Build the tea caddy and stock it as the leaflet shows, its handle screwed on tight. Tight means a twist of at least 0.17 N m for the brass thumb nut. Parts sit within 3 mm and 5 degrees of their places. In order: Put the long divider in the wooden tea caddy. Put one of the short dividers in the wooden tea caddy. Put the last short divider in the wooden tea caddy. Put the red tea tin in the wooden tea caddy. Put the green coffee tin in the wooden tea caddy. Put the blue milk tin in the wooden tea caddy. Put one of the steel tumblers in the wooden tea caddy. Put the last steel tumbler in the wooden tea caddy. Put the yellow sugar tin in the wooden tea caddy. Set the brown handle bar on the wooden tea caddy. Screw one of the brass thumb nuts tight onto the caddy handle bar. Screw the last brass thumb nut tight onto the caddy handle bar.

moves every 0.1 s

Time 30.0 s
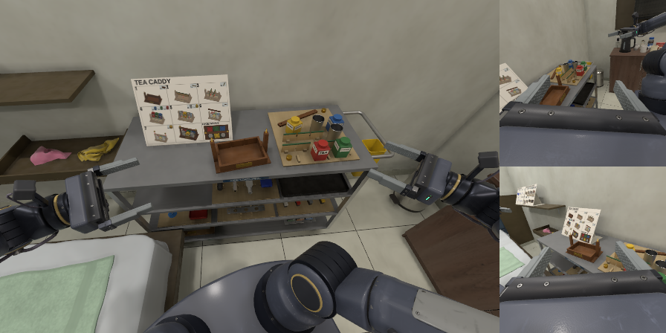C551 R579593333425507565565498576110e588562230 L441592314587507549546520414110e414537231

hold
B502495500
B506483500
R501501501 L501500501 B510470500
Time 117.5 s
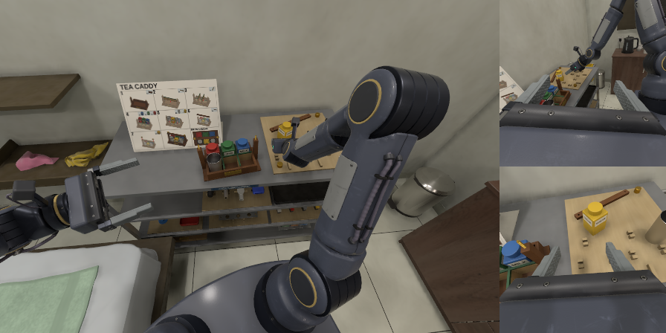C551 R537641399501556583600500499078e550542310 L441592313587507549546520414110e414537230

R552501516500510500500e519507506
R552501516500510500500e518508506
R552501515500510500500e515508506
R552500515500510500500e515509507
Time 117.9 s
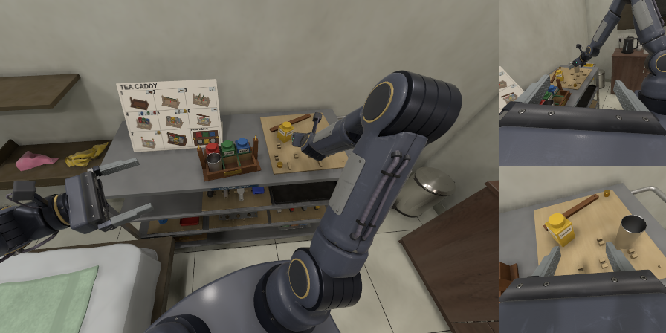C551 R559641406513556582599500485078e558545313 L441592313587507549546520414110e414537230

R550500515501509500500e514509508
R550501515501509500500e514511509
R547501514500509499500e513511509
R538500511500508499500e508509508
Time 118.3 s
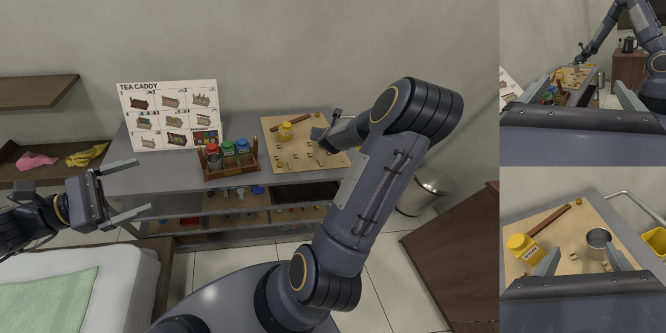C551 R580642413524556580596500472078e564549316 L441592313587507549546520414110e414537230

R528500508500506500500e504506507
R514499503e501503504
R505499500
hold
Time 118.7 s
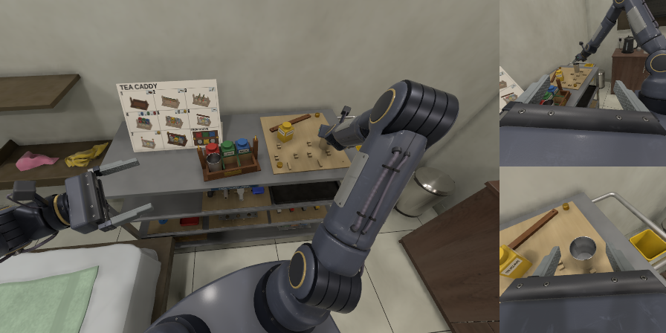C551 R588643415528556578594500467078e565551318 L441592313587507549546520414110e414537230

hold
hold
hold
R499499498
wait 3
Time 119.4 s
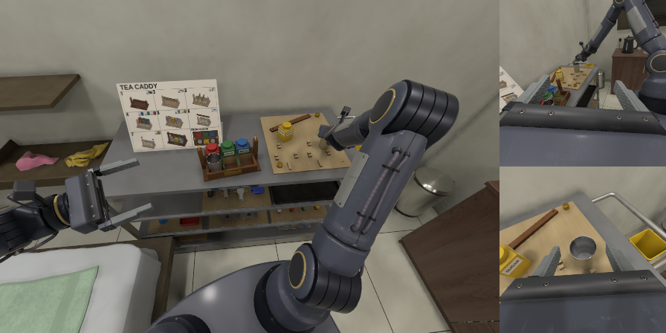C551 R588643415528556578594500467078e565551318 L441592313587507549546520414110e414537230

R501506505
R503513510
R504518513
R505518514e510519515
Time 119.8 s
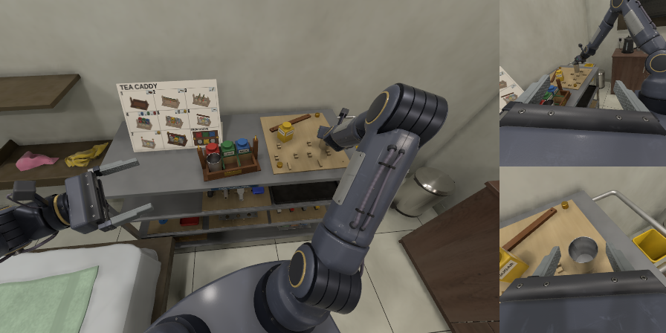C551 R589648419528556578594500467078e566555322 L441592313587507549546520414110e414537230

R504515511
R503510507
R501504503
hold
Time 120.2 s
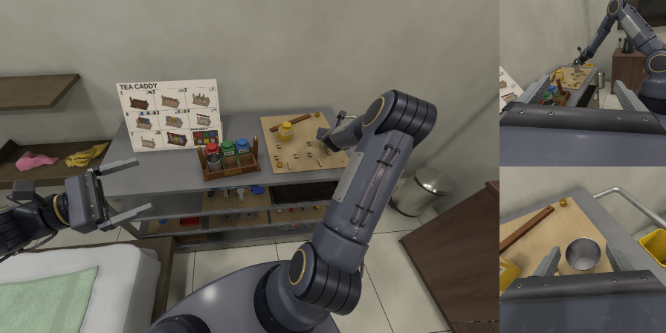C551 R590652423528556578594500467078e569560326 L441592313587507549546520414110e414537230

R500499499
R499499499500500500465
hold
hold
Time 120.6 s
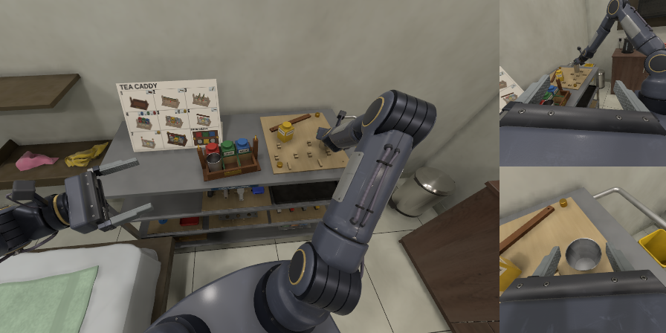C551 R590652423528556578594500467077e569560326 L441592313587507549546520414110e414537230

hold
hold
hold
hold
hold
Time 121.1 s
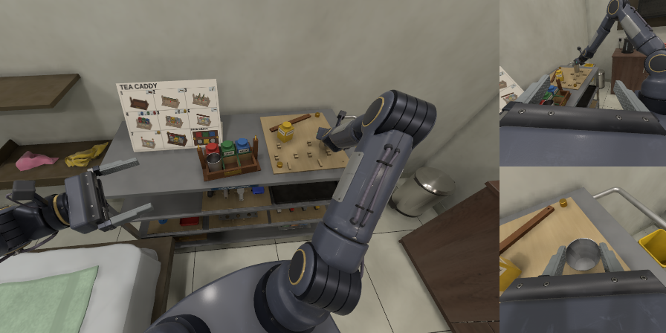C551 R590652423528556578594500467056e569560326 L441592313587507549546520414110e414537230

R498487498
R495475497
R487465495501498500500
R477462492500496500500
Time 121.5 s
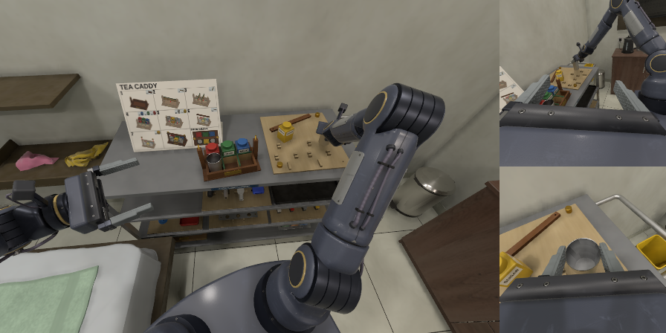C551 R586642422526556579595500468056e566555322 L441592313587507549546520414110e414537230

R466464489500495500500
R459470487500494500500
R454476486500494500500
R452480485500493500500
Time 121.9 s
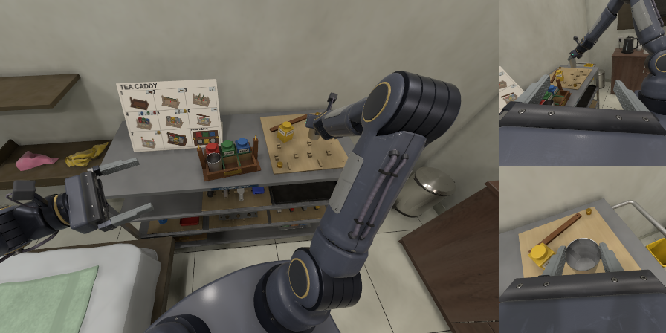C551 R568630417519556581597500477056e557545313 L441592313587507548546520414110e414537230

R451483485500493500500
R452484484500493500500
R451484484500493500500e485488483
R453484484500493500500
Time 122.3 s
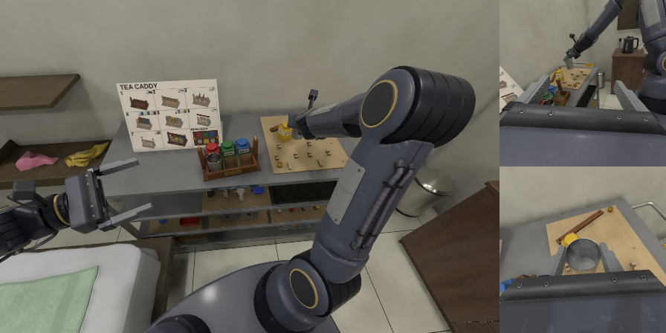C551 R547623410510556582599500487056e551540305 L441592313587507548546520414110e414537230

R451484485500493500500
R452485485500493500500
R451484484500493500500
R452484484500493500500
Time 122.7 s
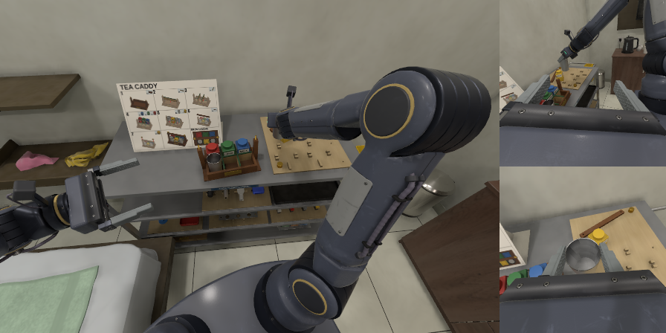C551 R527617404502556583600500497056e548536298 L441592313587507548546520414110e414537230

R451486484500492500500
R450488484500492500500
R451497484500493500500
R454509485500493500500
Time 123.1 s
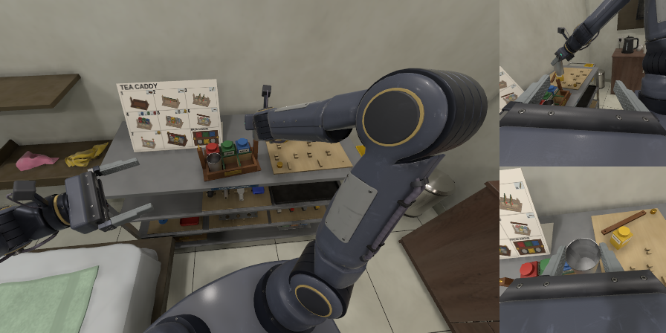C551 R505615398493556582600500508056e546535296 L441592313587507549546520414110e414537230

R461525487500494500500
R473537491500496500500
R485543495
R494541497500499501500
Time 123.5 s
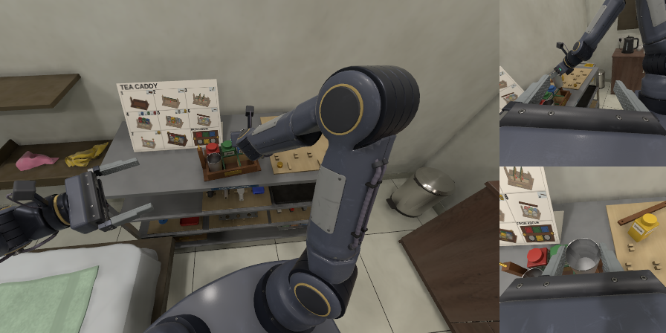C551 R495630395490556582599499513056e536538305 L441592313587507549546520414110e414537230

R499532498
R500522498
R501512499
hold
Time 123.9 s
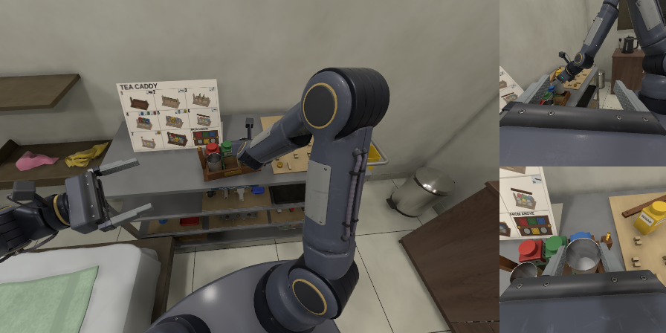C551 R495639394489556582599500513056e533542313 L442592313587507549546520414110e414537230

R501499499
hold
R501499499
R502501499
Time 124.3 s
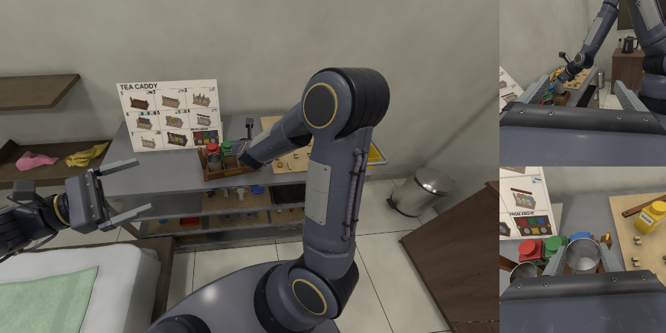C551 R495639394489556582599500513056e533542313 L442592313587507549546520414110e414537230

R502502499501499500500
R502506499e496503505
R501511499
R500516499
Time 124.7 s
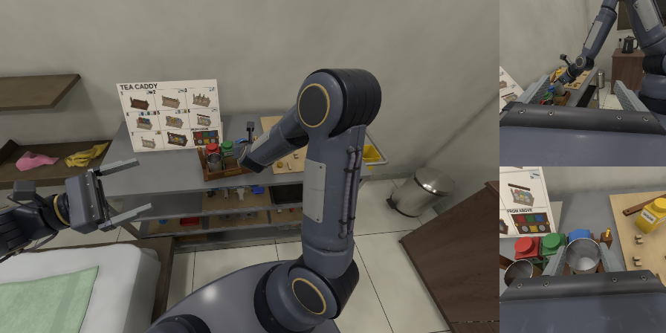C551 R495643394488556582599500514056e532544315 L441592313587507549546520414110e414537230

R501518499
R501518499
R501517499
R500513499
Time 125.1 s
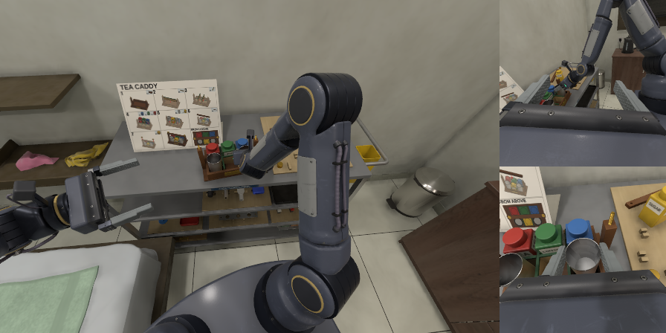C551 R496650394488556582599500514056e530548321 L442592313587507549546520414110e414537230

R501509499
hold
R501501499
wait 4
R501499500
hold
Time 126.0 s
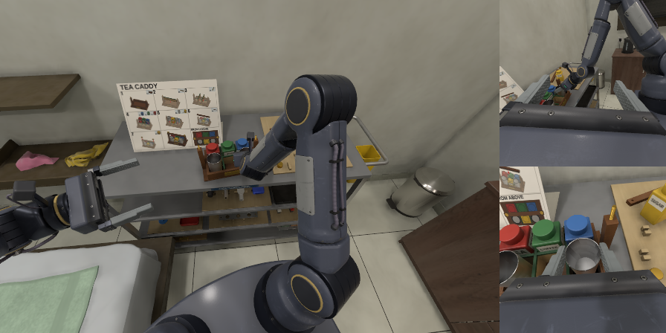C551 R496652395488556582599500514056e529550323 L442592313587507549546520414110e414537230

hold
hold
R501499499500500500517
hold
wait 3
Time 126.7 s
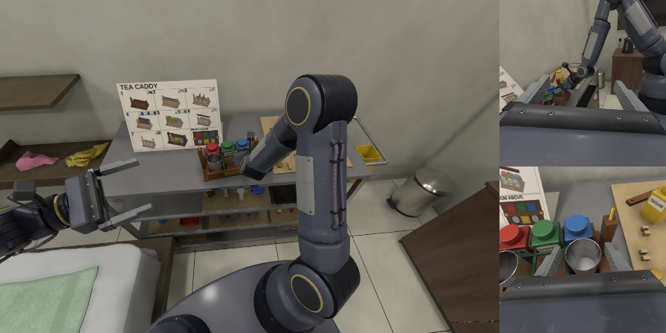C551 R496652395488556582599500514073e529550323 L442592313587507549546520414110e414537230

hold
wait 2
R501487500
R502474500
R506462503500501500500
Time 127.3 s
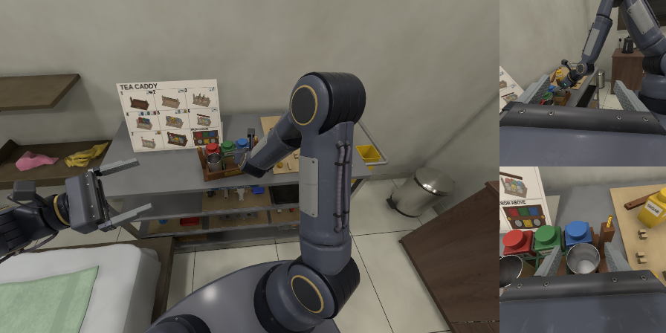C551 R496647395488556582599500514073e531546319 L442592313587507548546520414110e414537230

R512459508500502500500
R522464516500503500500
R531474522500503500489
R539486527500504500500e511499496
